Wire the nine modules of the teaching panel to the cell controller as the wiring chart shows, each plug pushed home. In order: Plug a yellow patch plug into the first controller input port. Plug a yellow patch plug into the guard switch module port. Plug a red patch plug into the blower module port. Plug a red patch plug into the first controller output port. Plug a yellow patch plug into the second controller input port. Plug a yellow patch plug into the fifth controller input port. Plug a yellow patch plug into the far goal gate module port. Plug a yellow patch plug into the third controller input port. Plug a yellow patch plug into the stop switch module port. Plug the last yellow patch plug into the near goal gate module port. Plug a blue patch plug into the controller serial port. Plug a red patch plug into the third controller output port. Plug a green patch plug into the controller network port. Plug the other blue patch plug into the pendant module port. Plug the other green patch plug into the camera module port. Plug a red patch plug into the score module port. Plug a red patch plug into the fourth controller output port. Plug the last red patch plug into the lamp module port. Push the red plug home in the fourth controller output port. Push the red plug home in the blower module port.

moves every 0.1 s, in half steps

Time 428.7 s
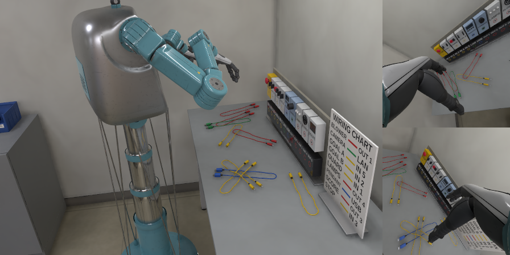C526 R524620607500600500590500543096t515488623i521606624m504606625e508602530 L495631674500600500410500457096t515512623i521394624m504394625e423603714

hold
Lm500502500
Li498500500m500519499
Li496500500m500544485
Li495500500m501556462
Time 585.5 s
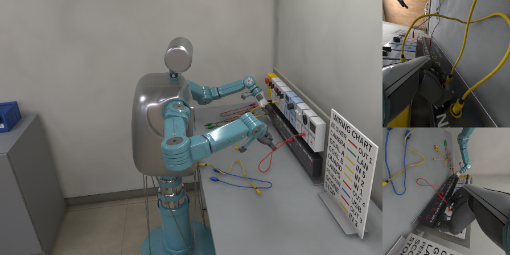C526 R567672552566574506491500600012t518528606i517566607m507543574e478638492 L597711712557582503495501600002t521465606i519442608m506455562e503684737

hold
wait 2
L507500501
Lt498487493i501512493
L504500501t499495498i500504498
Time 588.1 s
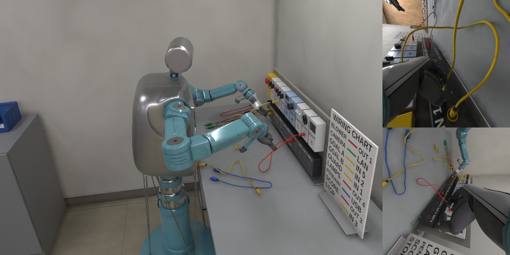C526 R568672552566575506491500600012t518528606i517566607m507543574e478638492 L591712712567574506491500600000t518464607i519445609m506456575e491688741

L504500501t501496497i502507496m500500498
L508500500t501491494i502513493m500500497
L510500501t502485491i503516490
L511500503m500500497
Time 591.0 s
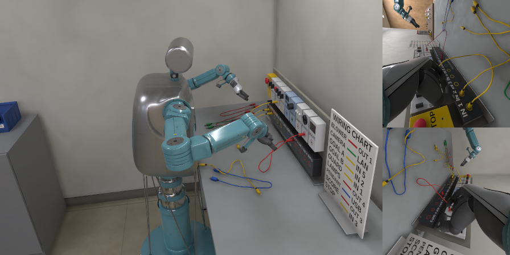C526 R568672552566575506491500600012t518528606i517566607m507543574e478638492 L563684717567574506491500600012t517472606i517434608m506456574e469675755

L447436527e470482508
L457446522
L468460519
L483478512
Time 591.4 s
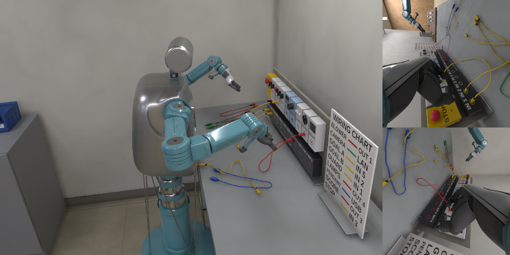C526 R568672552566575506491500600012t518528606i517566607m507543574e478638492 L553673722567574506492500600012t517472606i517434608m506456574e464673756

hold
hold
hold
L500500500500498500500 B499503500
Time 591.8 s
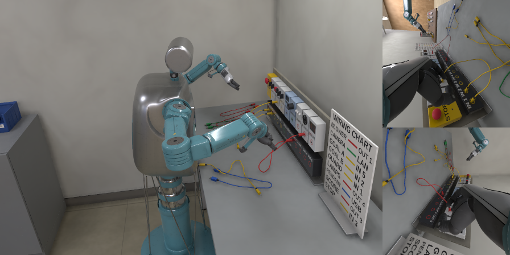C526 R568672552566575506491500600012t518528606i517566607m507543574e478638492 L553672722567574506491500600012t517472606i517434608m506456574e464673757

B496512500
B492525500
B488538500
B485548501
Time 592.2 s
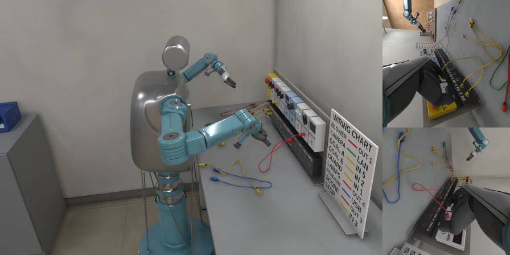C526 R563672564566575506491500600012t518528606i517566607m507543574e474638502 L548672734567574506491500600012t517472606i517434608m506456574e460673766

B483554501
B482556500
B482555500
B484552500
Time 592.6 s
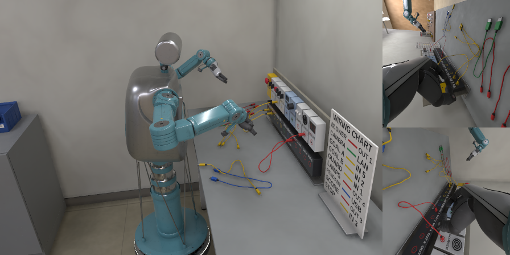C526 R553672589566574506491500600012t518528606i517566607m507543574e464638526 L538672759567574506491500600012t517472606i517434608m506456574e450673790

B486545500
B489534501
B493522501
B497509500
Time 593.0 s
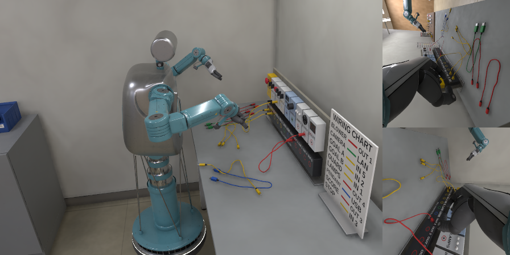C526 R547672602566574506491500600012t518528606i517566607m507543574e458638542 L532672773567574506490500600012t517472606i517434608m506456574e443673806

hold
hold
hold
hold
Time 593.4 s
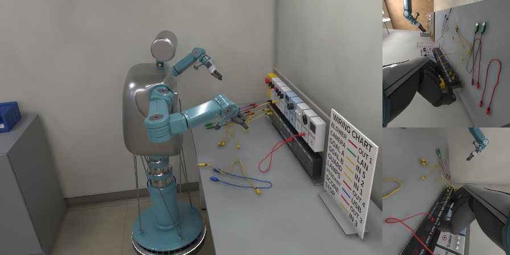C526 R548672601566575506491500600012t518528606i517566607m507543574e458638542 L532672772567574506490500600012t517472606i517434608m506456574e443673806

hold
L500500500
hold
hold
R501506493500506500500
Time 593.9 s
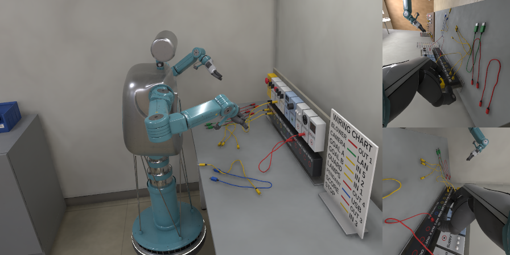C526 R548672602566574506491500600012t518528606i517566607m507543574e458638542 L532672772567574506490500600012t517472606i517434608m506456574e443673806

R502512483500514500500
R502518472500522500500
R503524465500530500500
R505528460500534500500
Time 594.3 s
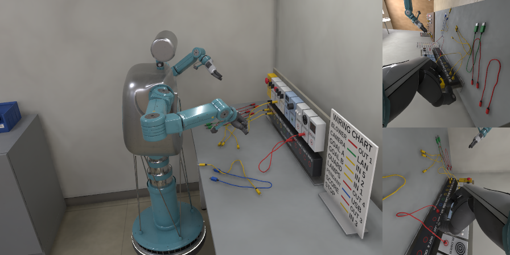C526 R548676595566575494509500600012t518528606i517566607m507543574e454636542 L532672772567574506490500600012t517472606i517434608m506456574e443673806

R506528459500536500500
R506528459499536499500
R506528459499536499500
R505528457500536500500
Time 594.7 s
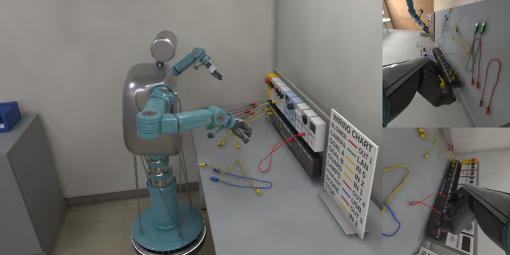C526 R550682585563574476535500594012t518528606i517566607m507543574e450634542 L532672772567574506490500600012t517472606i517434608m506456574e443673806

R505530457500536500500
R505530457500536500500
R505528457500536500500
R506528459500536500500
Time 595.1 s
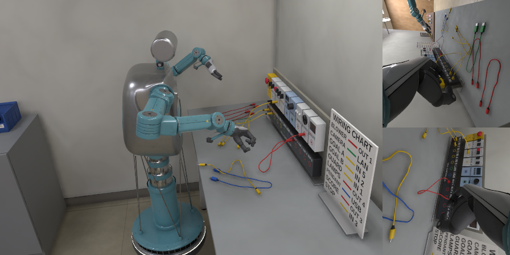C526 R550689575554575461558500581012t518528606i517566607m507543574e449634542 L532672772567574506490500600012t517472606i517434608m506456574e443673806

R507528457500536500500
R507528457500536500500
R505528457500536500500
R505528457499536499500
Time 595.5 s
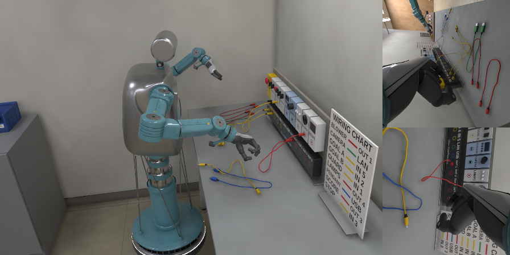C526 R551695566542575448578500563012t518528606i517566607m507543574e452637542 L532672772567574506490500600012t517472606i517434608m506456574e443673806

R506528459499536499500
R506528459500536500500
R506532459500536500500
R505550460500534500500
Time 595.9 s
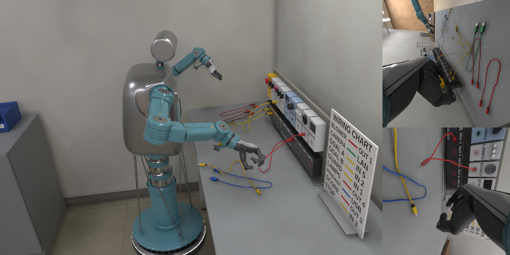C526 R552702556527575439592500540012t518528606i517566607m507543574e457639542 L532672772567574506490500600012t517472606i517434608m506456574e443673806

R505564469500528500500
R502564480499518501500
R500552492
R500532497500502500500
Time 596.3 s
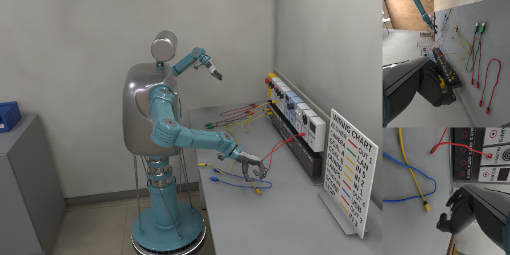C526 R552714552520574436595500530012t518528606i517566607m507543574e464643542 L532672772567574506490500600012t517472606i517434608m506456574e443673806

hold
R500502500
hold
hold
R500518503499502499500
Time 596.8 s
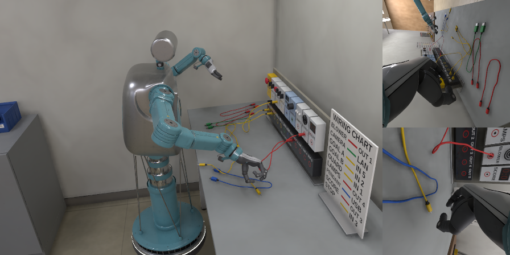C526 R552715552520574436596500529012t518528606i517566607m507543574e464643542 L532672772567574506490500600012t517472606i517434608m506456574e443673806

R500534506499504499500
R502542504
R500542503
R499538501
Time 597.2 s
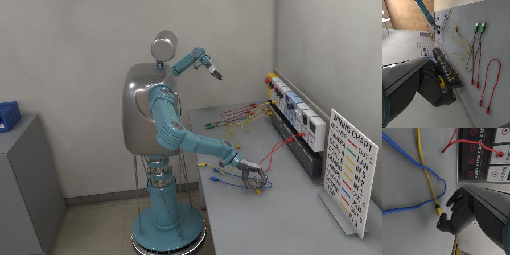C526 R552724553519574436596500528012t518528606i517566607m507543574e469646543 L532672772567574506490500600012t517472606i517434608m506456574e443673806

R500532500
R500524500
R500518500
hold
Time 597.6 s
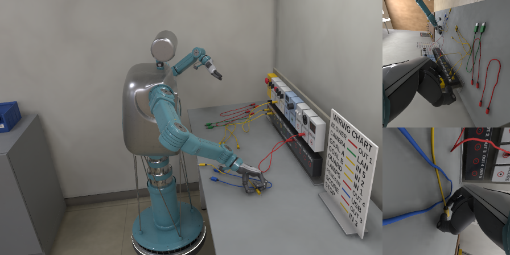C526 R552729553519574435596500528011t517528606i517566607m507543574e471649544 L532672772567574506490500600012t517472606i517434608m506456574e443673806

hold
Rt501502501i500498501
Rt501505501i501496501
hold
R500504500i501495500
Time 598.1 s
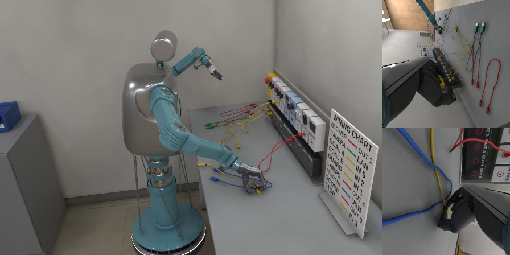C526 R552728553519574436596500528006t517532607i518563608m507543574e471649544 L532672772567574506490500600012t517472606i517434608m506456574e443673806

Ri500495500
Ri500495500
Rt500502500i500495500
Rt501503500i501495500
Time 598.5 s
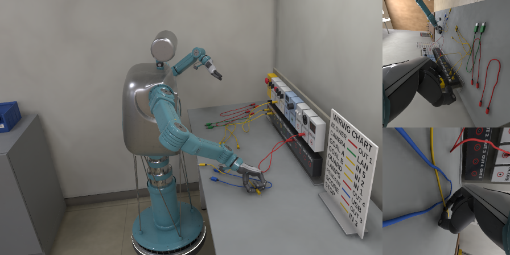C526 R552728553519574436596499528002t517534607i518559608m507543574e471649544 L532672772567574506490500600012t517472606i517434608m506456574e443673806

Rt501499499i500499499
Rt501504497i501494497m500500499
Rt502511493i502489493m500500497
Rt502515492i503486492
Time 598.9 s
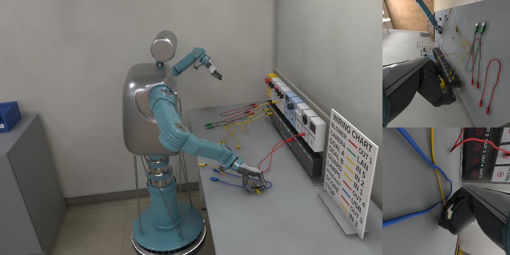C526 R552729553519574436596499528002t517534606i518558607m507543572e471649544 L532672772567574506490500600012t517472606i517434608m506456574e443673806

Rm500500497
Rt502515492i503485492m500500497
Ri503485491m500500497
Rm500500497
hold
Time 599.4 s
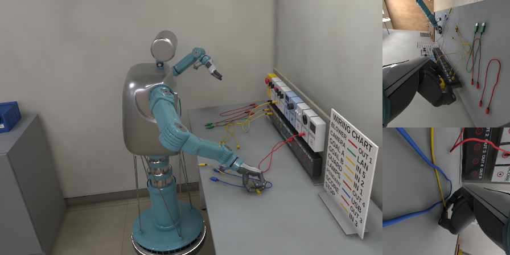C526 R552728553519574435596499528001t517534606i519558608m507543568e471649544 L532672772567574506490500600012t517472606i517434608m506456574e443673806

Rm500500497
hold
Rm500500497
hold
R497502500
R497490500m500501499
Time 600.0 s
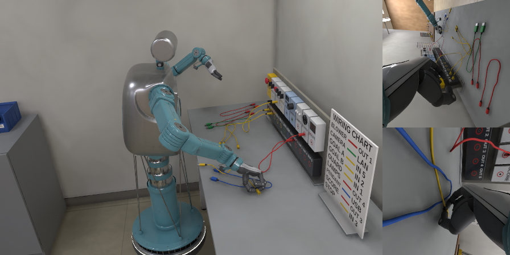C526 R552728553519574436596499528001t517534606i519558608m507544564e471649544 L532672772567574506490500600012t517472606i517434608m506456574e443673806

R497472497
R498446490500498500500t502514493i502486492m500501499
R495430485500496500500t501510495i501490494m500501499
R491422475500492500500t501506497i501493496
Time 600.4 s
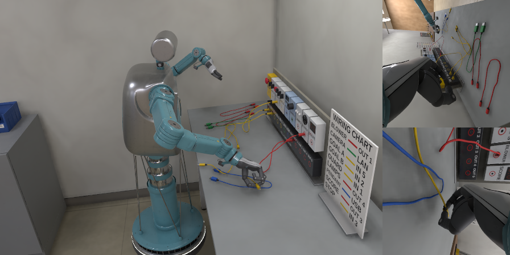C526 R551718551520574436596500529002t517534606i518558608m507545563e465644543 L532672772567574506490500600012t517472606i517434608m506456574e443673806

R489422468500490500500e435470490
R488422464500488500500t501508496i502492496e432474496
R485422466500488500500t501509495i501491495
R484418471500490500500t501508496
